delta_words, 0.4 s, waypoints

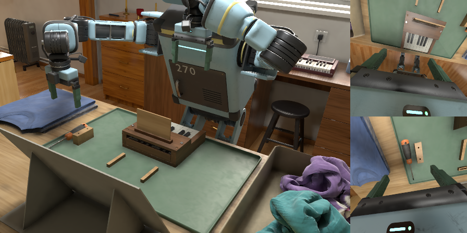R -364 482 1063, 2 100 5, 85 1 -53, 110. L 68 313 1035, 0 100 0, -85 0 53, 110. Base. Camera 649, 2 44 90, 100 -5 0

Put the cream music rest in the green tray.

R down 20 away 1 tipaway 0 close 40 L left 6 down 6 near 2 cw 5 tipleft 1 close 14 B500500500
